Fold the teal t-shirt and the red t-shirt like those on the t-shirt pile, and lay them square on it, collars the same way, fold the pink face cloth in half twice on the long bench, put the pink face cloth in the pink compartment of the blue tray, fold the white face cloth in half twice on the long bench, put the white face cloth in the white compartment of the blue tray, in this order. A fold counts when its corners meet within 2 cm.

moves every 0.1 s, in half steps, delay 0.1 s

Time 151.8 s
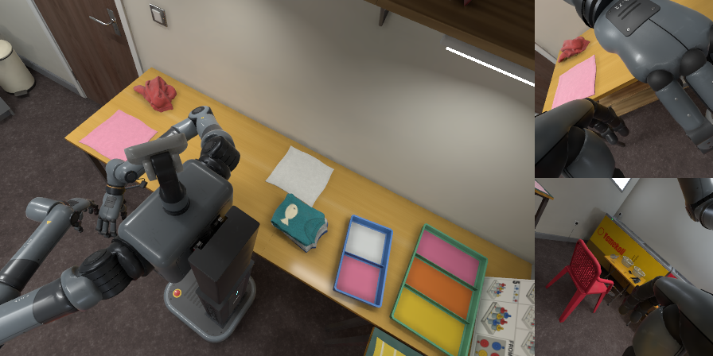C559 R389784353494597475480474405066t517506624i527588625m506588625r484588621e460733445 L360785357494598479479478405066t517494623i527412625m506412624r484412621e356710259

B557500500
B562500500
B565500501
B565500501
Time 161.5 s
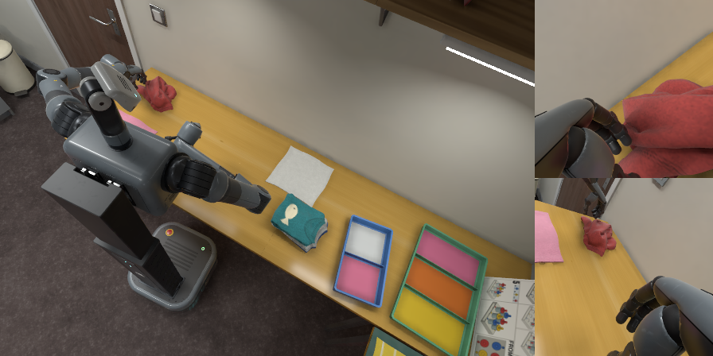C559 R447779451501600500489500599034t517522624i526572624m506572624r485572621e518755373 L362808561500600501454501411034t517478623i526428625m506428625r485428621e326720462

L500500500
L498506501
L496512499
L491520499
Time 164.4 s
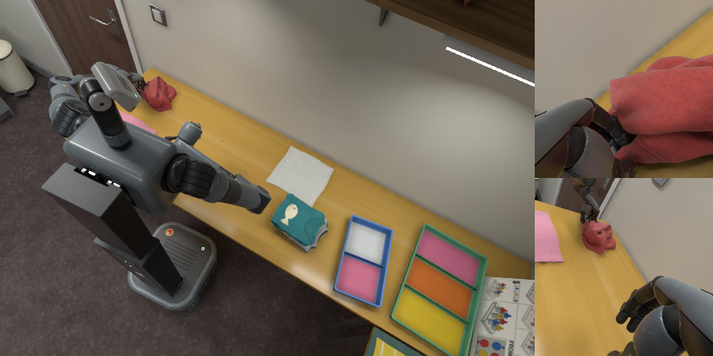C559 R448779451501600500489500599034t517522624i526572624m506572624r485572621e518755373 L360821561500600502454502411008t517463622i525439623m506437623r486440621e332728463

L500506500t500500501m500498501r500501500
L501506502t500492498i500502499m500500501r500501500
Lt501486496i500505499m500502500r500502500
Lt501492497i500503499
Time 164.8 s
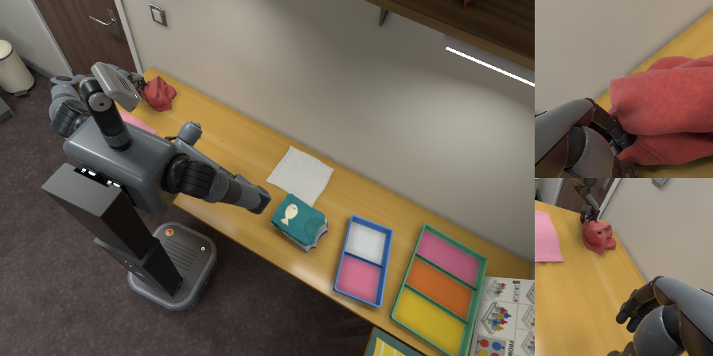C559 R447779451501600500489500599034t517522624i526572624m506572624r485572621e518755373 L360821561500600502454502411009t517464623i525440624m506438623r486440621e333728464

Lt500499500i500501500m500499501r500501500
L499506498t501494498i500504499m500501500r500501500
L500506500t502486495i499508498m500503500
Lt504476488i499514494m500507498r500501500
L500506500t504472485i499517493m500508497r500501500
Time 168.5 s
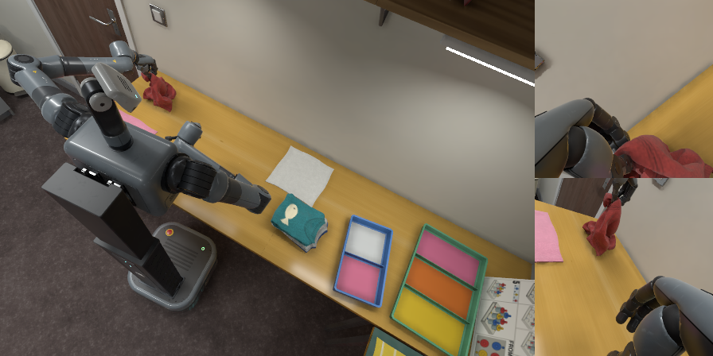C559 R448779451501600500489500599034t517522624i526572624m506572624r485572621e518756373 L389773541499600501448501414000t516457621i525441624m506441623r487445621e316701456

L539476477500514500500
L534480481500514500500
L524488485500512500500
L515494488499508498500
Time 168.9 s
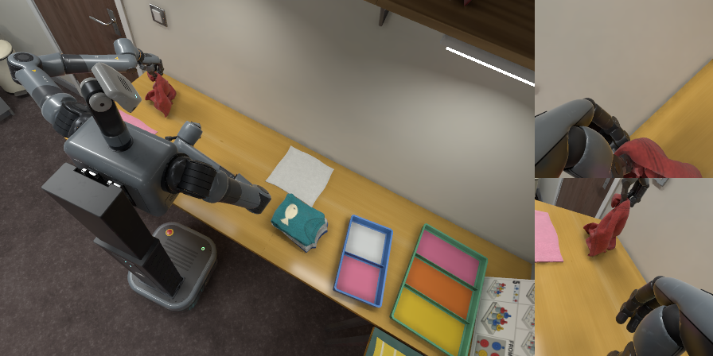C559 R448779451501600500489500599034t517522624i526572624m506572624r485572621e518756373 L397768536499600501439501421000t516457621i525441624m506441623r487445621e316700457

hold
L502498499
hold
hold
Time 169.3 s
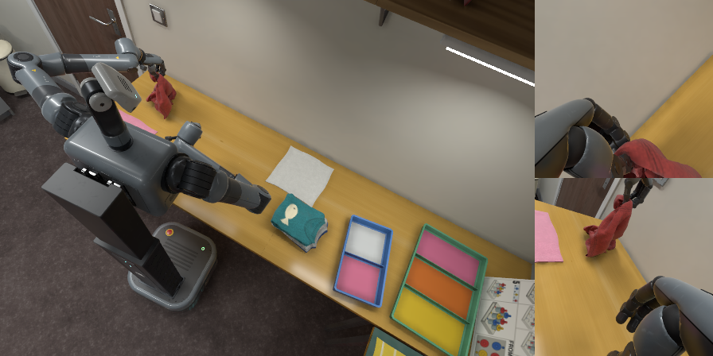C559 R448779451501600500489500599034t517522624i526572624m506572624r485572621e518756373 L399767535500600501437501423000t516456621i525441624m506441623r487445621e317699457

hold
hold
hold
hold
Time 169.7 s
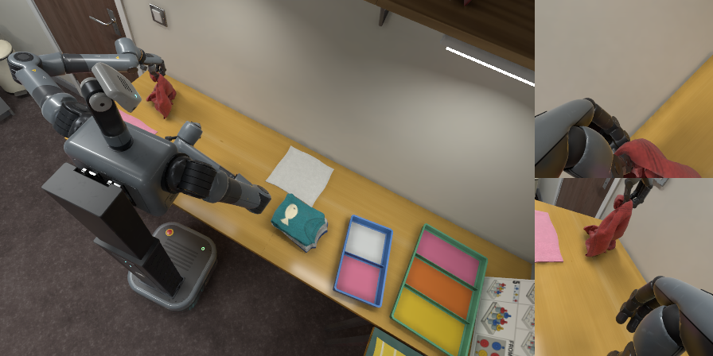C559 R448779451501600500489500599034t517522624i526572624m506572624r485572621e518756373 L399767535500600501437501423000t516456621i525441624m506441623r487445621e317699457

hold
hold
hold
R505500502502498499500 L499490498502500499500
R513500506502496499500 L499478498505500496500
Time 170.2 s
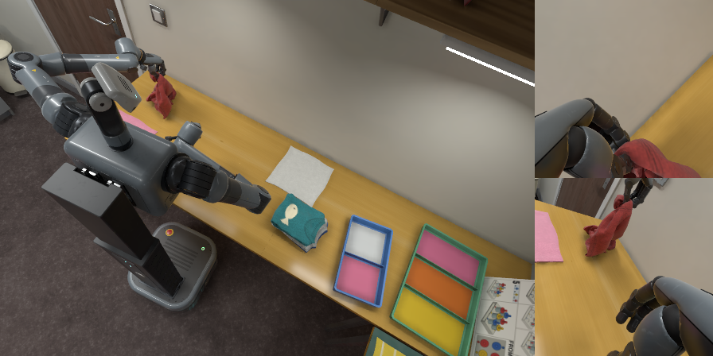C559 R448779451501600500489500599034t517522624i526572624m506572624r485572621e518756373 L399767535500600501437501423000t516456621i525441624m506441623r487445621e317699457

R522500509503494501500 L502460495508500493500
R532498512504492501500 L506444493512500491500
R540496515507490502500 L509426490515500488500
R545494518507486502500 L511414490518500485500
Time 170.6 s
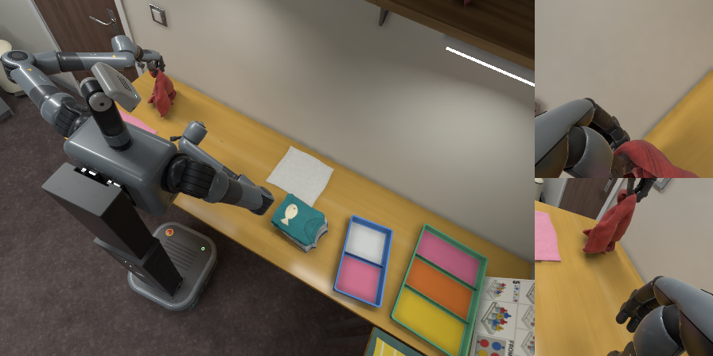C559 R452779454501600502485498599034t517522624i526572624m506572624r485572621e521753370 L400759534505600507437508423000t516456621i525441624m506441623r487445621e314696454

R549496518507484502500e536456472 L515410488518500485500
R551496517507484502500 L517412487518500485500
R552494515507486502500 L519418487518500485500
R551494511508486504500 L518424485516500486500
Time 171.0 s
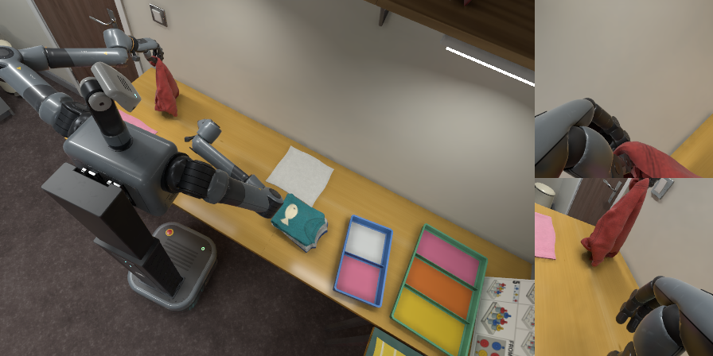C559 R462778458499600507474493596034t517522624i526572624m506572624r485572621e529745364 L403740533515597520439525425000t516456621i525441624m506441623r487445621e311687448

R546492509510488503500 L519428482514502486500
R539492507510488503500m500501500 L520432480515502488500
R536494506510490503500 L523434477515500488500m500510496
R536494504510490503500t500499500i500501500r500501500 L525432474516500486500
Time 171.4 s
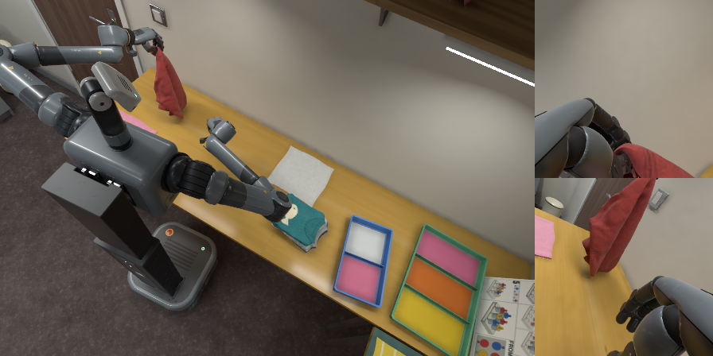C559 R472776460496599513465486593034t517522624i526572624m506572624r485572621e534736358 L408724529524592531442540429000t516456621i525441624m506441623r487445621e309681443

R533494498510490505500 L528434473516500486500r500501500
R533494496511490507500t500498500i500502500m500502500r500502500 L533438473515500488500
R535496496513490506500 L535442474513500489500
R535494496515490507500t500497500i500502500m500502500r500502500 L533448473511500490500
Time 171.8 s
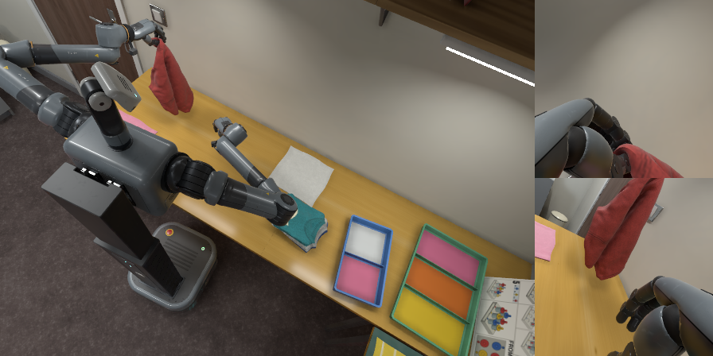C559 R479775461491598520459478588036t517521624i526573624m506573624r485573621e537729351 L414710524533585542446553435000t516456621i525441624m506441624r487446621e309677439

R534494494514490508500t500498500 L531456474510500492500
R534492494514490508500t500497500i500502500m500502500r500503500 L532462476508500493500
R534494494514490508500i500502500 L532470478506502493500
R528496496514490508500t500498500i500503500m500503500r500503500 L530476478505500496500
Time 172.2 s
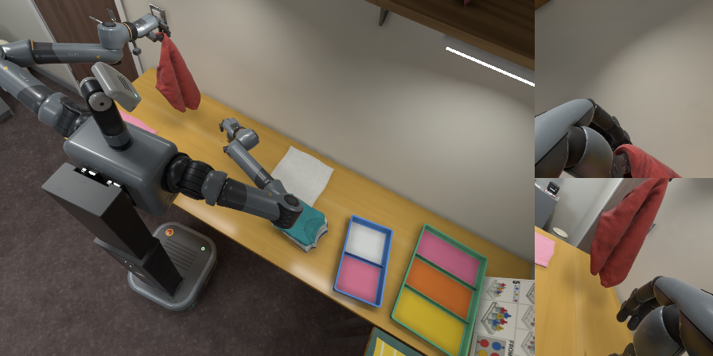C559 R486773460484594530454467582041t517518624i526575624m506575624r485576621e539718346 L422699519538579548450561439000t516456621i525441624m506441624r487446621e309678441

R511500496512488509500t500498500e515418522 L529482481505500496500
R509502495509490507500 L527484481
R530494495508498505500t500498500i500501500m500501500r500501500 L526488484504500499500
R537494497508500505500e501428525 L529486481504500499500
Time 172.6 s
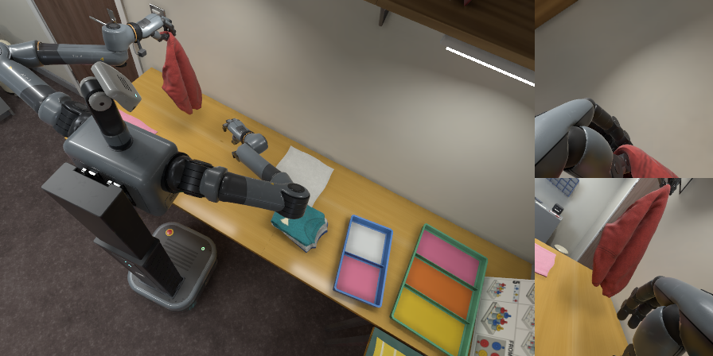C559 R490773459476590536449457575046t517516624i526578624m506578624r485578621e542702349 L428695515540577550452564441000t516456621i525441624m506441624r487446621e311682446

R530494495510496505500t500498500i500502500m500502500r500502500e501444525 L533484475503500497500e518520532
R521496494508494505500e499470515 L534486477503500497500
R515500494505496507500 L531492480
R509502497504496505500 L522496485502500499500
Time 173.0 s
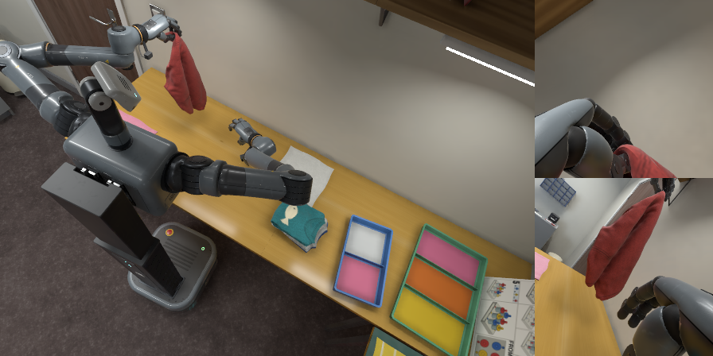C559 R496771459472586542450449570049t516514624i527579624m506580624r484580621e542691353 L435692510541575552453567442000t516456621i525441624m506441624r487446621e314687453

R506502498 L514496491
R502502499
L499500498
L497500499
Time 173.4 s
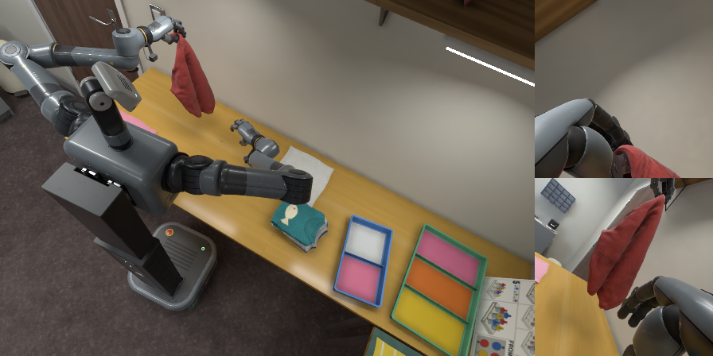C559 R498772458470585543450447568050t516514624i527580624m506580624r484580621e542691353 L438691508541574553453567443000t516456621i525441624m506441624r487446621e317689457

hold
hold
hold
L502500499
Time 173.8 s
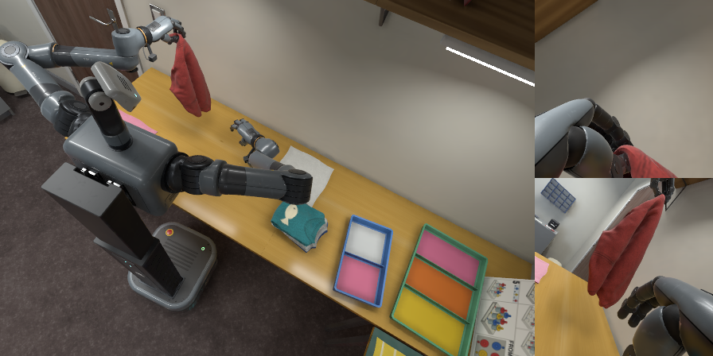C559 R498772458470585543450447569050t516514624i527580624m506580624r484580621e542691353 L438691508541574553453567443000t516456621i525441624m506441624r487446621e317689456

hold
hold
hold
hold
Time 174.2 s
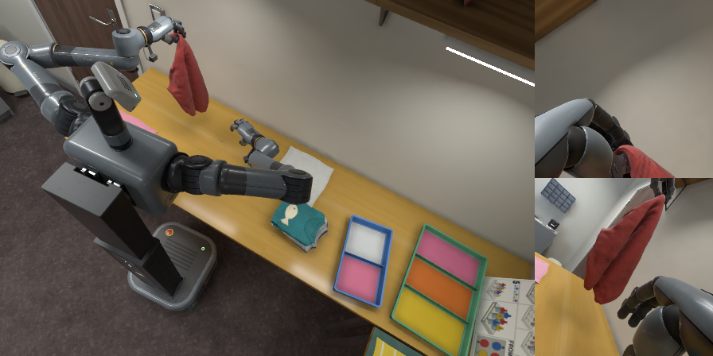C559 R498772458470585543450447569050t516514624i527580624m506580624r484580621e542691353 L438692508541574553453567443000t516456621i525441624m506441624r487446621e317690457

hold
hold
hold
hold
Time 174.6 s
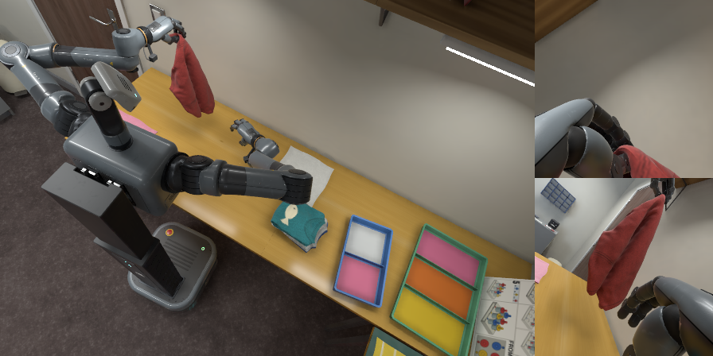C559 R498772458470585543450447569050t516514624i527580624m506580624r484580621e542691353 L438691508542574553453567443000t516456621i525441624m506441624r487446621e317689457

hold
hold
hold
hold
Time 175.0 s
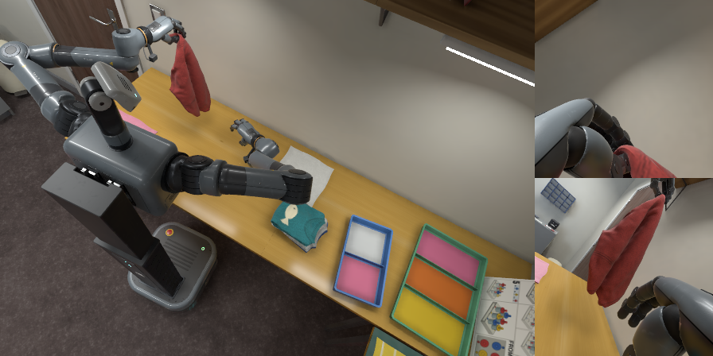C559 R498772458470585543450447569050t516514624i527580624m506580624r484580621e542691353 L438691508541574553453567443000t516456621i525441624m506441624r487446621e317689457

hold
hold
hold
hold
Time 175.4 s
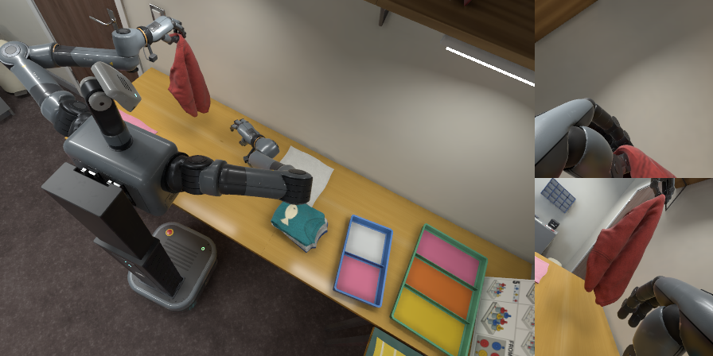C559 R498772458470585543450447569050t516514624i527580624m506580624r484580621e542691353 L438691508541574553453567443000t516456621i525441624m506441624r487446621e317689457

hold
hold
hold
hold
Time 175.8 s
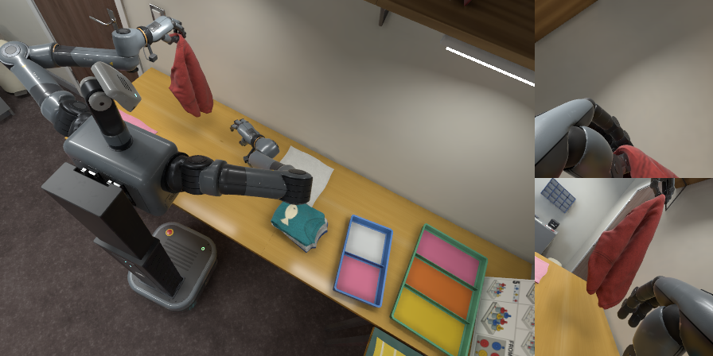C559 R498772458470585543450447569050t516514624i527580624m506580624r484580621e542691353 L438691508541574553453567443000t516456621i525441624m506441624r487446621e317689457

hold
hold
hold
hold
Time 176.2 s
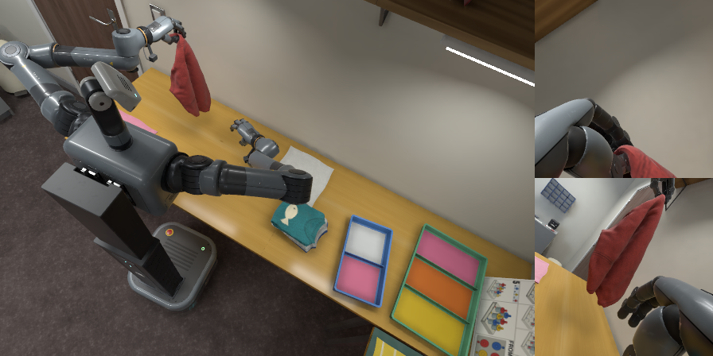C559 R498772458470585543450447569050t516514624i527580624m506580624r484580621e542691353 L438691508541574553453567443000t516456621i525441624m506441624r487446621e317689457

hold
hold
hold
hold
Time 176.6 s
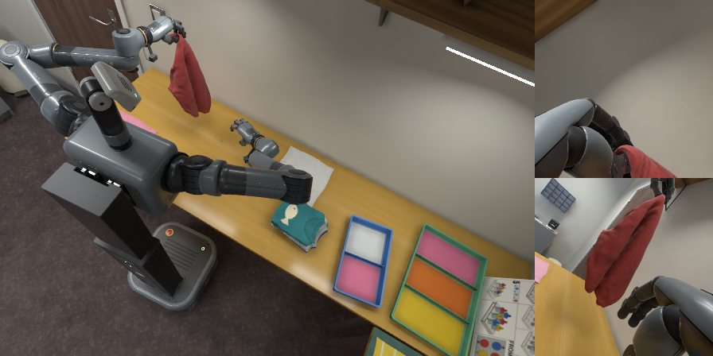C559 R498772458470585543450447569050t516514624i527580624m506580624r484580621e542691353 L438691508541574553453567443000t516456621i525441624m506441624r487446621e317689457

hold
hold
hold
hold
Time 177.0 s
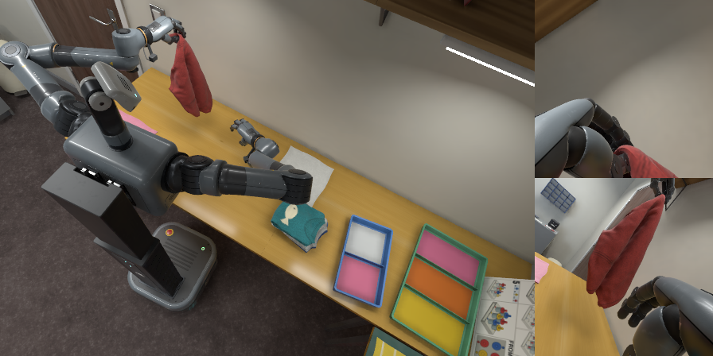C559 R498772458470585543450447569050t516514624i527580624m506580624r484580621e542691353 L438691508541574553453567443000t516456621i525441624m506441624r487446621e317689457

hold
hold
hold
hold
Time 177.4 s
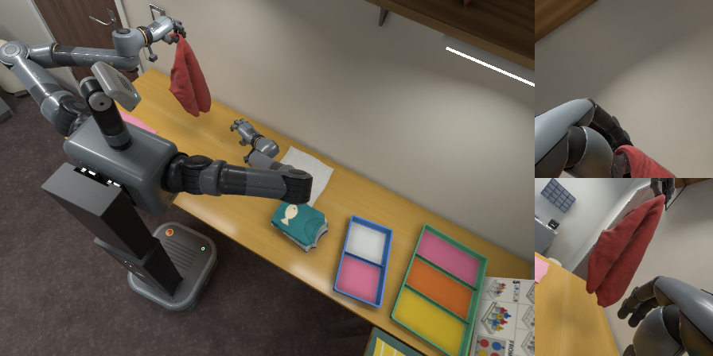C559 R498772458470585543450447569050t516514624i527580624m506580624r484580621e542691353 L438691508541574553453567443000t516456621i525441624m506441624r487446621e317689457

hold
hold
hold
hold
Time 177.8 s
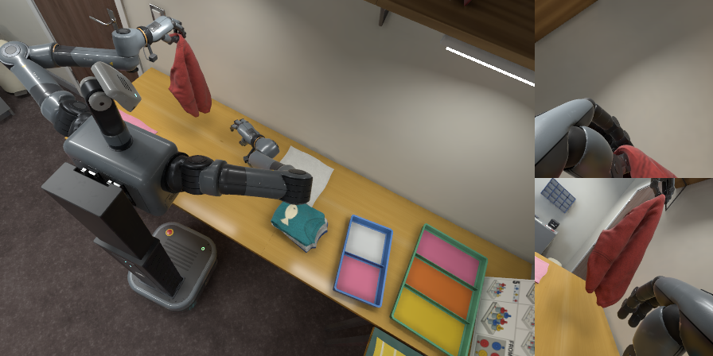C559 R498772458470585543450447569050t516514624i527580624m506580624r484580621e542691353 L438691508541574553453567443000t516456621i525441624m506441624r487446621e317689457

hold
hold
R494504500500498500500
R477510502499492496500
R459520504498486490500
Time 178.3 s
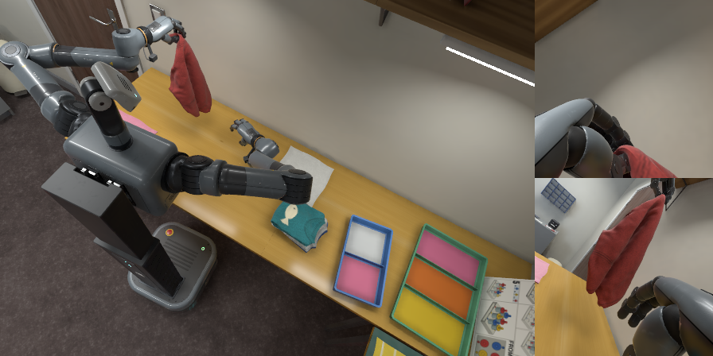C559 R497772458469585543450447568050t516514624i527580624m506580624r484580621e542691353 L438691508541574553453567443000t516456621i525441624m506441624r487446621e317689457

R441528507499480485500
R422534507499474481500e506538540
R408536510503470478500e503554548
R396534513506468476500e498564554
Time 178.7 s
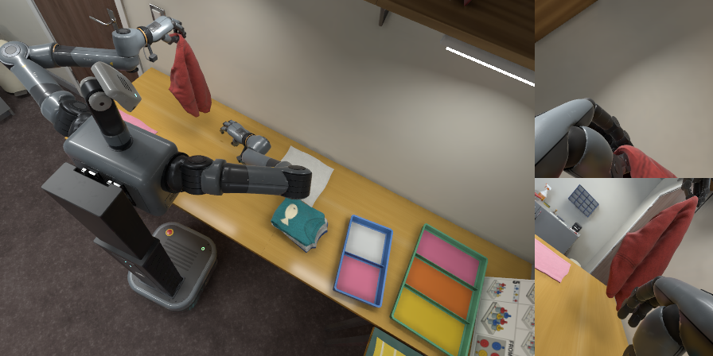C559 R485778460472588538435454560050t516514624i527580624m506580624r484580621e543697360 L438691508541574553453567443000t516456621i525441624m506441624r487446621e317689457

R387526516512468474500
R379518519519472472500
R372506523526476473500
R374490529532482476500e468592557
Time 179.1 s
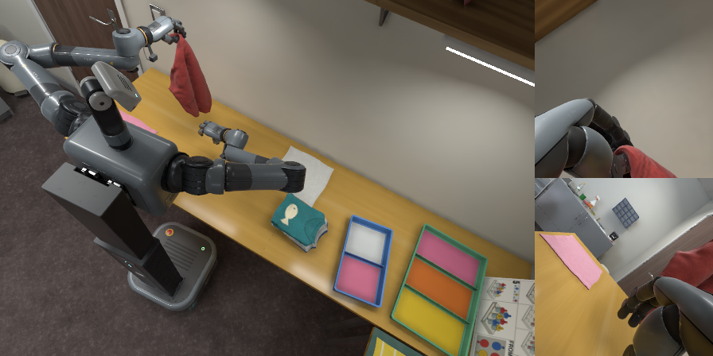C559 R461784463481590540415464540050t516514624i527580624m506580624r484580621e542712373 L438691508541574553453567443000t516456621i525441624m506441624r487446621e317689457

R386482531535490472500
R404480529536502470500
R427480522531510467500e443590531
R450478514525516470500e442580523
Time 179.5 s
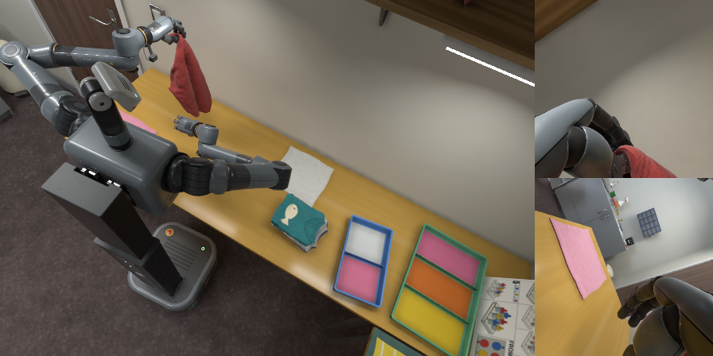C559 R437781470496580560407476526050t517514624i527580624m506580624r484580621e533731385 L438692508541574553453567443000t516456621i525441624m506441624r487446621e317690457

R465472509521520471500e442572517
R478468504520524473500e441564513
R487462500515524477500e444554510
R493464498512524481500e445548507
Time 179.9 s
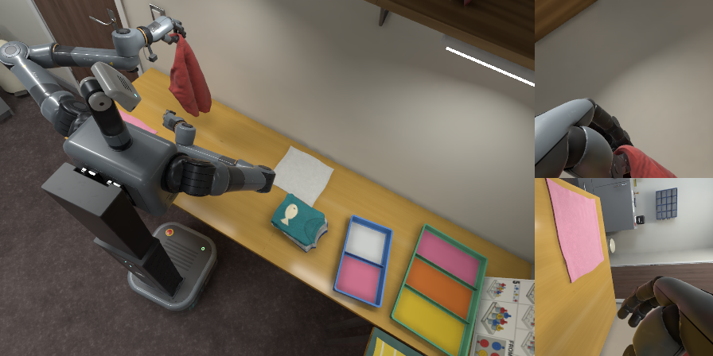C559 R430774473521567571407491536050t517514624i527580624m506580624r484580621e520747389 L438691508541574553453567443000t516456621i525441624m506441624r487446621e317689457

R498466494509522484500e451542505
R504470492506520487500e458532503
R505474492503516490500e467524502
R504482494502512493500e475516501
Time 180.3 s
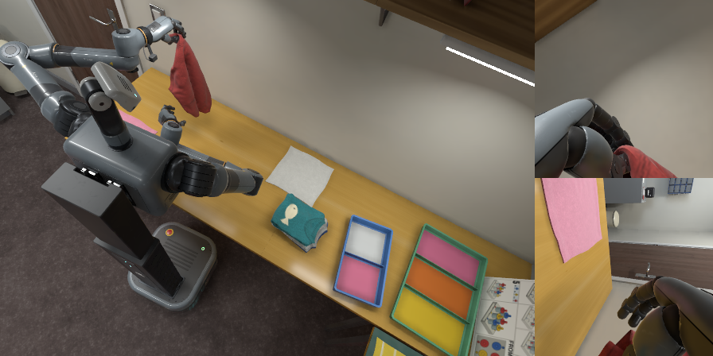C559 R430767473540559570414498551050t517514624i527580624m506580624r484580621e510755390 L438692508541574553453567443000t516456621i525441624m506441624r487446621e317690457

R503490497502508495500
hold
hold
hold
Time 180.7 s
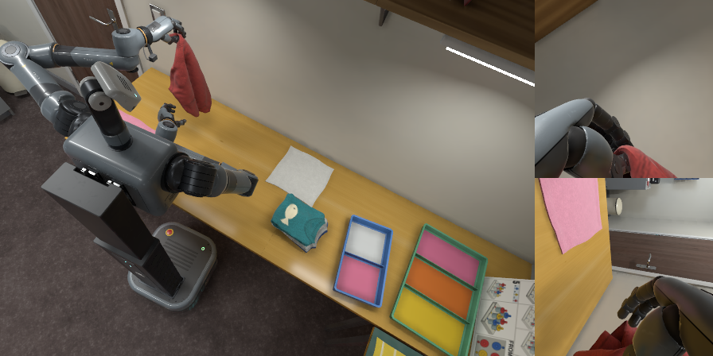C559 R431764472546557568417500556050t517514624i527580624m506580624r484580621e506758391 L438691508542574553453567443000t516456621i525441624m506441624r487446621e317689457

hold
R502504506t500495500i500505500m500505500r500505500
R507510512500498500500t500497500i500503500m500502500r500502500
R511514519502498499500t500493500i501507500m500507500r499507500
R513516525504498499500t500490500i501510500m500510500r499510500
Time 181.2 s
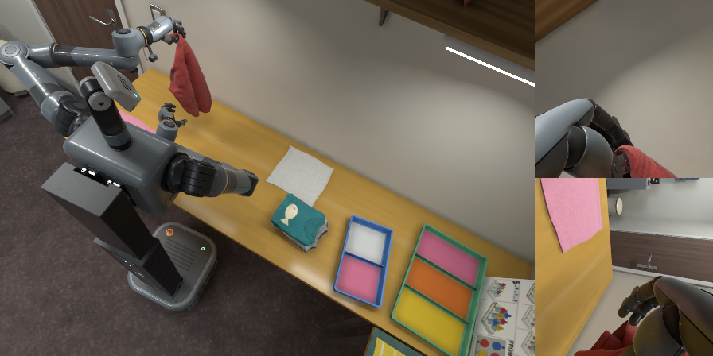C559 R431765473546557568417501555056t516511624i527583624m506583624r484583621e507757390 L438691508542574553453567443000t516456621i525441624m506441624r487446621e317689457

R517514528504496499500
R517512530
R519512534502498499500
R519510534502496499500
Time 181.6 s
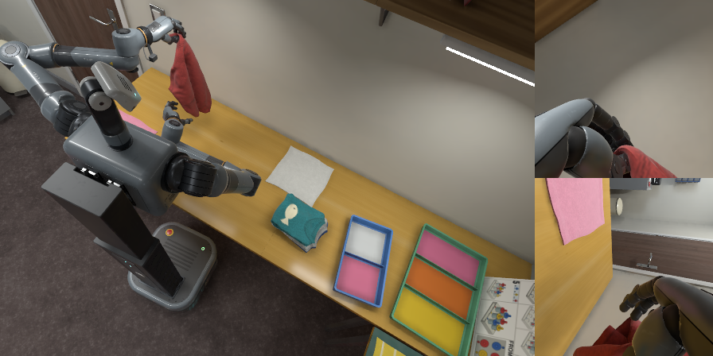C559 R435768479545555570416500554075t516502624i528593625m506593624r483593621e509756390 L438691508542574553453567443000t516456621i525441624m506441624r487446621e317689457

R518508532502496499500
R517504528504498499500
R515500522502498499500
R509500514
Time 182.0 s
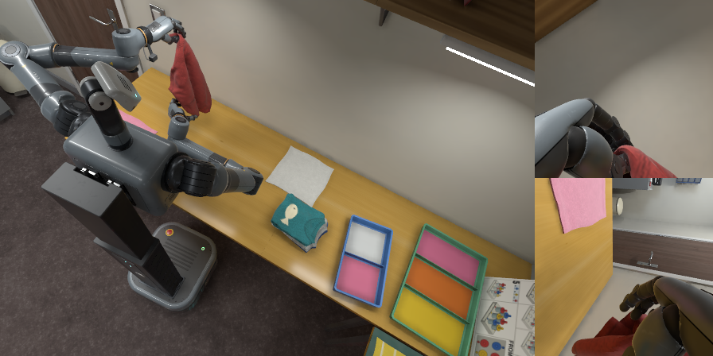C559 R439770486544553572415500552076t516501624i528593625m506593624r483593621e511754391 L438691508541574553453567443000t516456621i525441624m506441624r487446621e317689457

hold
R501500502502500499500
R500500500
hold
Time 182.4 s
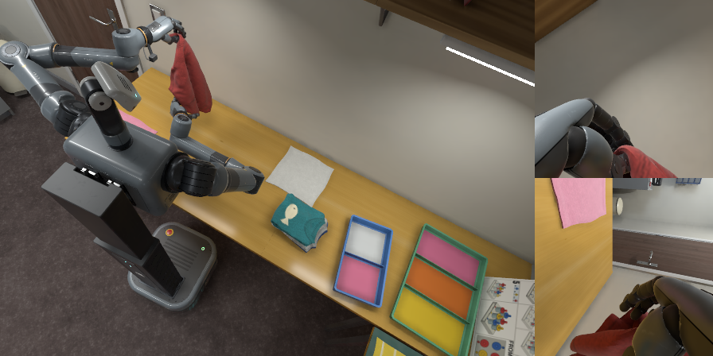C559 R440769488544553573414500552076t516501624i528593625m506593624r483593621e512753391 L438691508542574553453567443000t516456621i525441624m506441624r487446621e317689457

hold
hold
hold
hold
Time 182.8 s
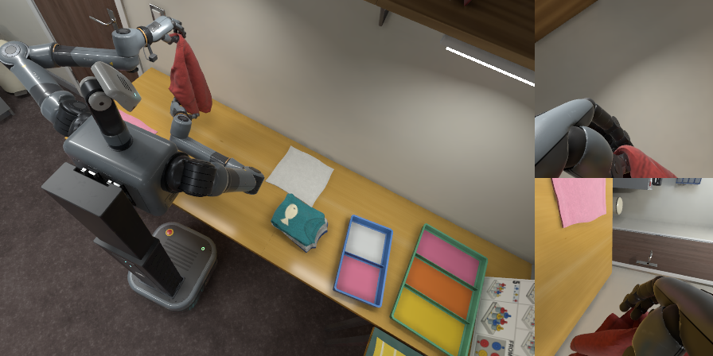C559 R440770488544552573414500552076t516501624i528593625m506593624r483593621e512753391 L438691508542574553453567443000t516456621i525441624m506441624r487446621e317689457

hold
R501500502t500505500i499494500m500495500r500496500
R504500505t500508500i499491500m500492500r501493500
R505500507t500512500i499488500m500488500r501489500
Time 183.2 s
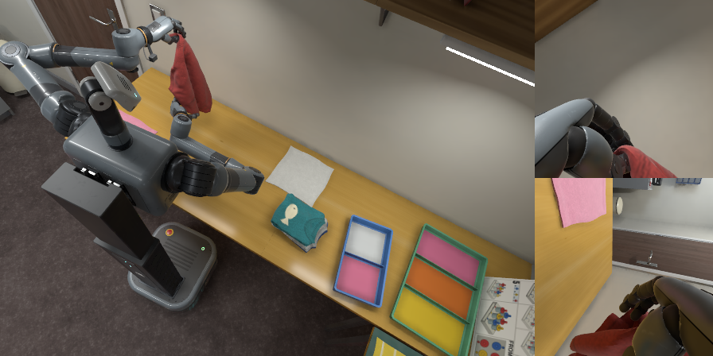C559 R440770488544552573414500552070t516503624i527589625m506590624r483591621e512753391 L438691508542574553453567443000t516456621i525441624m506441624r487446621e317689457

R505500507t501510500i500495500m500497500r501493500
Rt501500500m500499500r500499500
R501500502t500502500i500498500m500497500r500497500
Rt500509499i499493500m500495500r501493500
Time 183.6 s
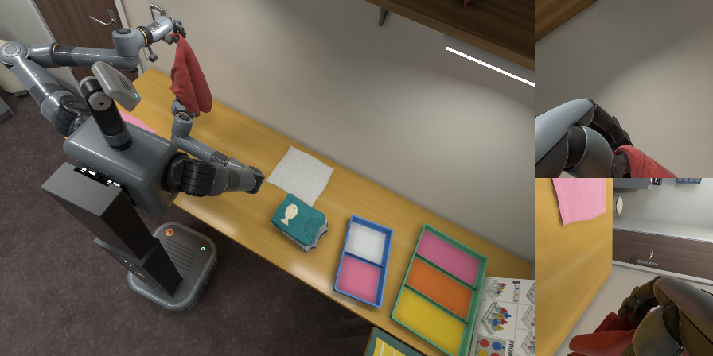C559 R441770489544552573414500552055t517511624i527582625m506584624r484583621e512753392 L438691508541574553453567443000t516456621i525441624m506441624r487446621e317689457

Rt500501500i500498500m500498500r500498500
Rt500504500i500496500m500495500r500496500
Rm500495500r500497500
Rt500501500i500499500m500498500r500496500
